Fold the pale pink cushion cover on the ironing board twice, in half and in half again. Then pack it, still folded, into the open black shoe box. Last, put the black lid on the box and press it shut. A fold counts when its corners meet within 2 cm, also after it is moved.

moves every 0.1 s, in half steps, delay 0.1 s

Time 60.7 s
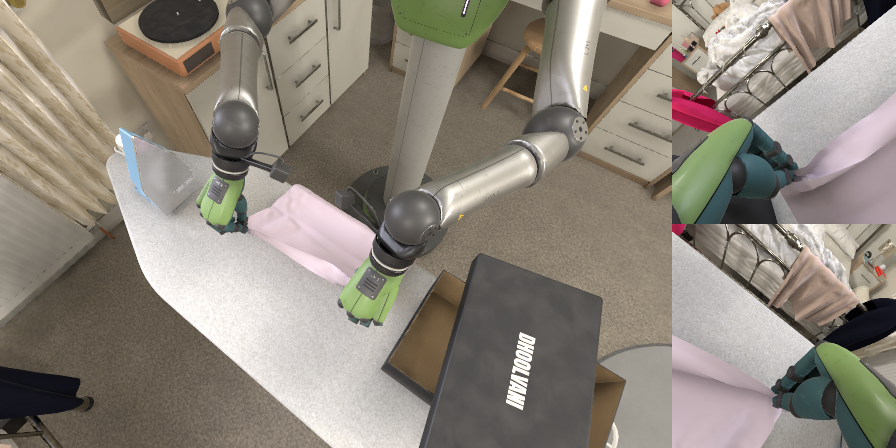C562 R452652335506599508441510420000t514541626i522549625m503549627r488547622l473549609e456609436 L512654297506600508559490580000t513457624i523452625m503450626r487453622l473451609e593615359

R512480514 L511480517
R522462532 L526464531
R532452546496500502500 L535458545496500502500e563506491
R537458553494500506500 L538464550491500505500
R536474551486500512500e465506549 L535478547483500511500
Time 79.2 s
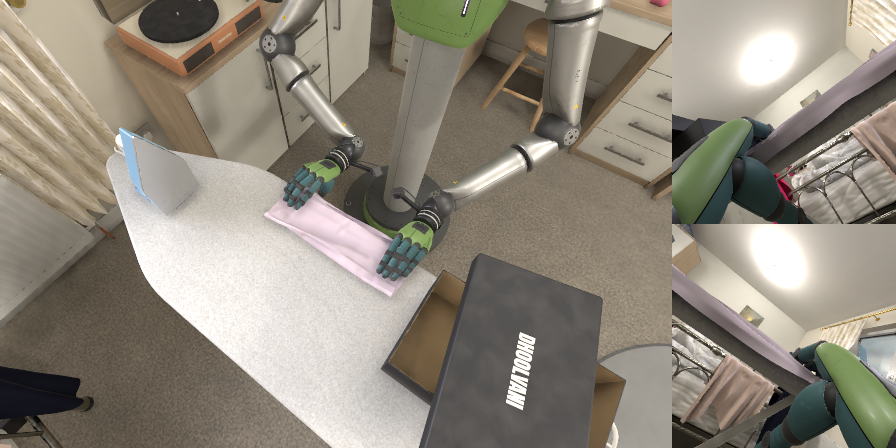C562 R480685366448547429473412462096t515488623i521606624m504607626r487607622l473601604e461647466 L528687325447546428527589537096t515512623i521399626m504394625r487394621l472397603e633663404

R508460514i500501500e482484505 L516464517500500500500
R512468526496500502500i499500500e485492510 L527468524497500504500i500493498
R512482535493500504500 L536482528496500505500i501488497
R513492541492500507500 L539490531494500506500i500488497
R513498545492500507500 L540494533492500507500i500493498
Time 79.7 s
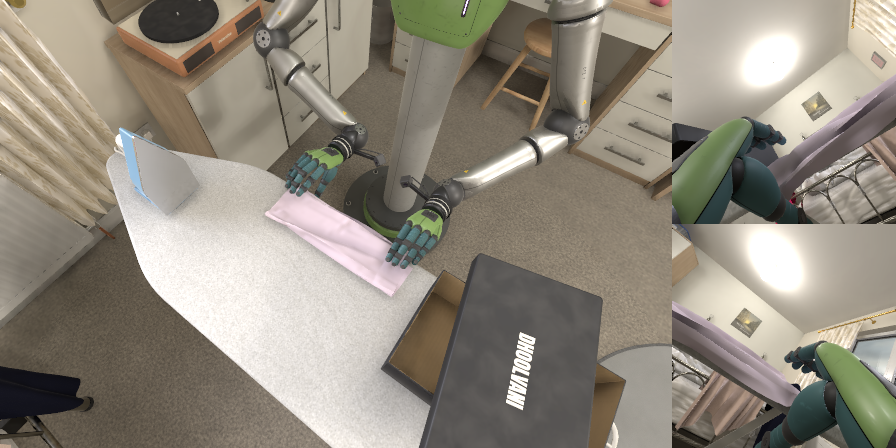C562 R482678370447545428473411463096t515488623i521606624m504606626r487607622l473601604e458645469 L532681329447545428527589536096t515512623i521404627m504394625r487394621l472397603e641662408

R515498544489500506500t500503501i500493502m500498500r500497500l499497502 L540496533492498507500t500497501i500504500m500503500r500504500l500503502
R517498541489500506500t500508501i500488501m500492499r500491500l499492504 L537496535492498507500t500492501i500512501m500509500r500509500l500507504
R521496539492500507500t500511501i500485501m500489499r500489500l500489505e503508510 L534496538490500507500t500489501i500511500m500512500r500513500l500510505
R524496537494500506500t500512501i500489500m500489500r500489499l500490504 L532496538490500507500t500488501m500512500r500513500l500510504
R524498532494500506500t500512500i500491500m500487500r500489500l500496502e511514517 L529498537492500507500t500488500i500507499m500512500r500513500l500508503
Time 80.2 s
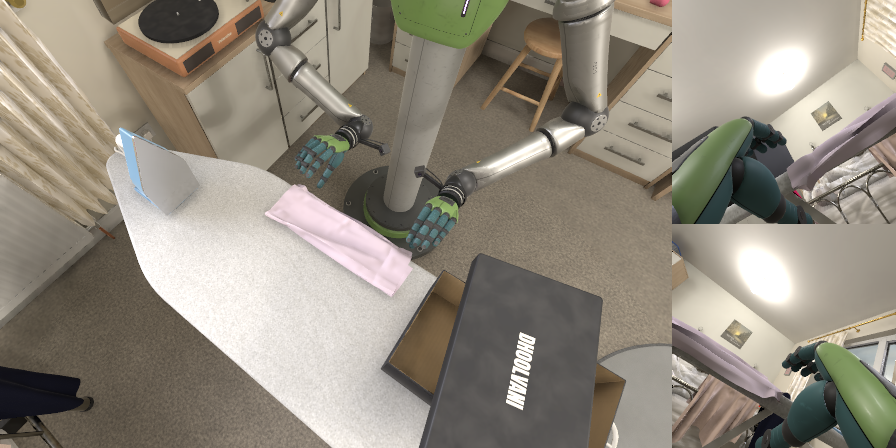C562 R487676382445535424479406471086t515495624i521594626m504599625r487599622l472594607e458647474 L544679339445536424520593529085t515505624i521407626m504402625r487402621l472404607e651659412

R516500521t500510500i500496500m500489500r500489500l500496501e510514515 L517498523t500490500i500505500m500505500r500506500l500504501
R504498507498500501500t500504500i500496500m500495500r500495500l500498500 Lt500496500i500506500m500505500r500504500l500503500
Ri501500500r500496500 Li500501500m500501500l500502500
R499500498t500504500i500497500m500499500r500499500 Lt500496500i500503500m500502500
R498502496t500502500i500498500m500497500r500497500l499504499 L496502497t500498500i500503500m500502500r500503500l500503500
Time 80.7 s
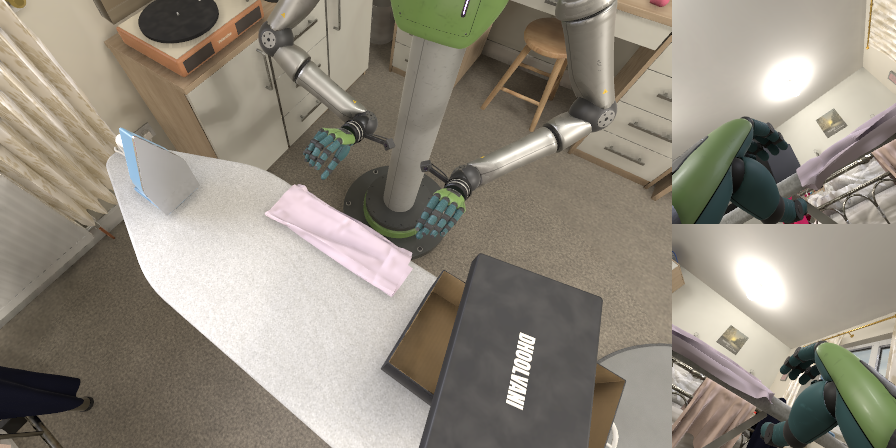C562 R490676387444532423481405474064t515507625i521585626m504586625r487586622l473584611e459649477 L548678344444531423518595526065t515493625i521414625m504413625r487414621l472413609e655658414

R485510490504500498500t500507500i500496500m500491500r500495500l499499498 L490514485503500496500t500493500i500505500m500508500r500505500l500505500
R472518481506500494500t500504500i500496500m500495500r500495500l499495499 L482528471506500494500t500496500i500505500m500505500r500505500l500505500
R464522476506500494500t500504500i500495500m500495500r500495500l500494499 L480536463507500496500t500496500i500505500m500505500r500505500l500505500
R465520473506500494500t500504500i500495500m500497500r500495500l500498499 L478534464507502496500t500496500i500505500m500505500r500505500
R469510471505500497500t500504500i500496500m500497500l500499500 L477518467t500496500
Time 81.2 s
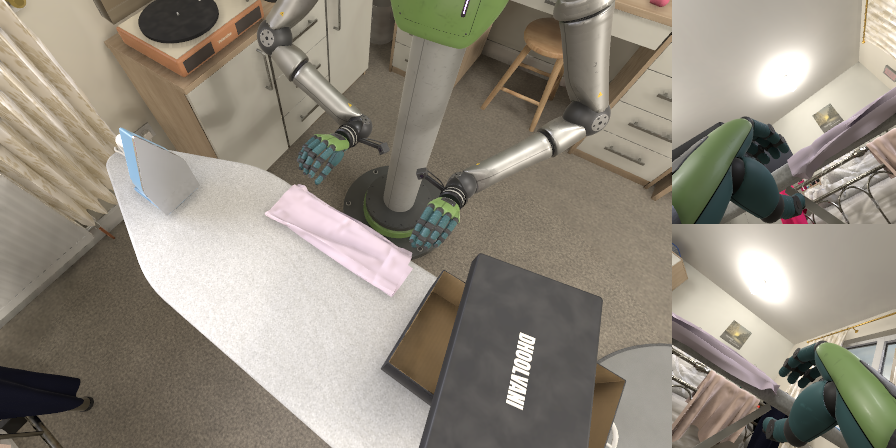C562 R485679383445536424479407471052t515513625i521580626m504579625r487580622l472579610e458648476 L545683339445535424520594529053t515487625i521420625m504419625r487420621l473419609e650660411

R475498470t500500499i500499500m500499500r500498500 L477502467t500496500
R478494471t500505499i500497499m500498499e493488483 L476496468t500496500i500503500r500504500l500505500
R480494472t500502500i500499500m500499500 L478498468t500499500i500499501r501500500l500501500
R487496480t500504500i500497500r500495500l500495500 L480502472i501498501r500499500
R493498492t500499500i500500501r500500499l500500499 L489502483503498496500i501497501m499498501
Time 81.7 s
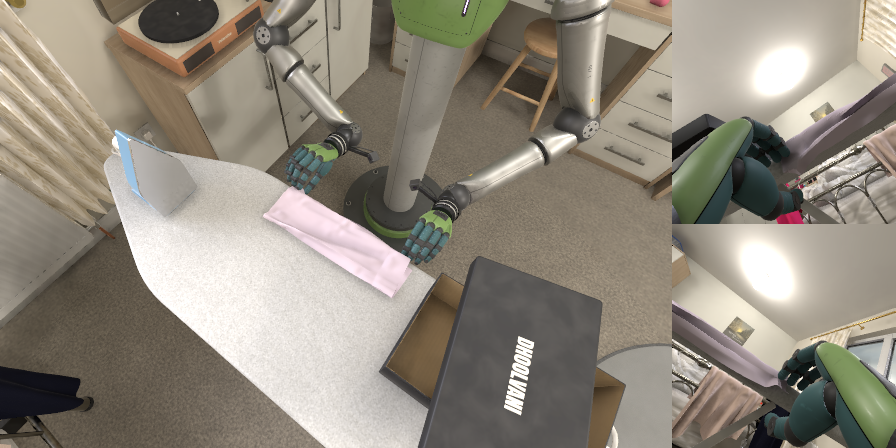C562 R479679376445538425478407469043t515517624i521576625m504576625r487577622l472579610e457646473 L540684332444536425521593530042t515482625i520426625m504425625r487425621l473423609e644660406

R499484498t500499500i500501500r500501500 L497480495l500499500
R500470500i500501500l500503500 L500460500e513500511
R500466500 L504446503m500498500e517498514
R501470502 L506446506i501491502m500495501e518496513
R501472502 L510464515i500498500e522496515
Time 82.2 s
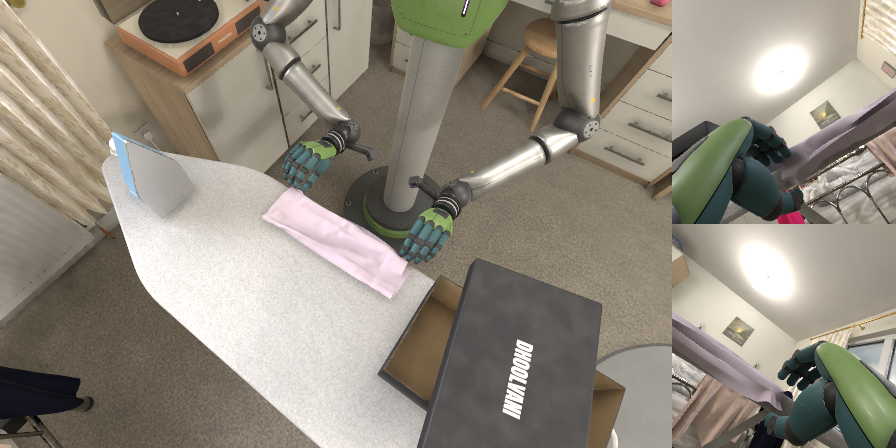C562 R477674375446538425478408469043t515518624i521576626m504576625r487577622l472579609e455644474 L539678330445537425521593530043t515483625i521425625m504425625r487423621l473422609e645661408

R501476502 L513474516i500501500
R500488500 L508488511m500501500
hold
hold
L500500500
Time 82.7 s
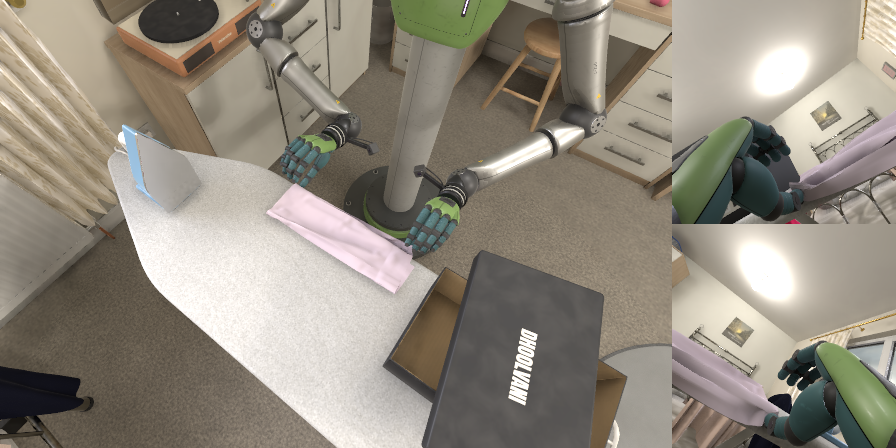C562 R478669375446538425478408469044t515517624i521576626m504576625r487577622l472579609e453642474 L541672333445538425522593531044t515483625i521424626m504424625r487423621l473422609e649660410

hold
hold
hold
hold
hold
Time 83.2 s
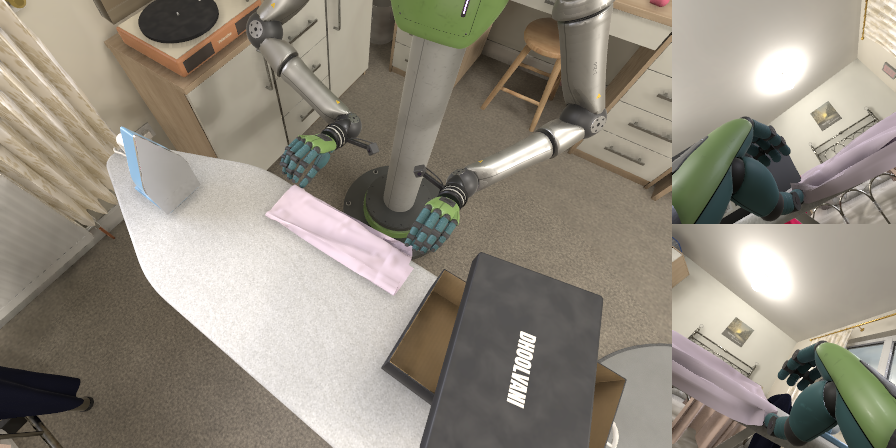C562 R478669375445538425478408469044t515517624i521576626m504576625r487577622l472579609e453643474 L541672333445538425522593531044t515483625i521424626m504424625r487423621l473422609e649660410

hold
hold
hold
hold
hold
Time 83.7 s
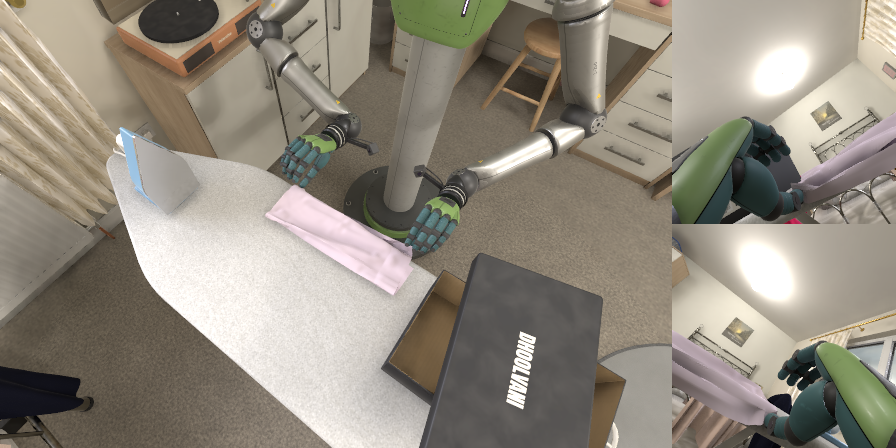C562 R478669375446538425478408469044t515517624i521576626m504576625r487577622l472579609e453643474 L541672333445538425522593531044t515483625i521424626m504424625r487423621l473422609e649660410

hold
hold
hold
hold
hold
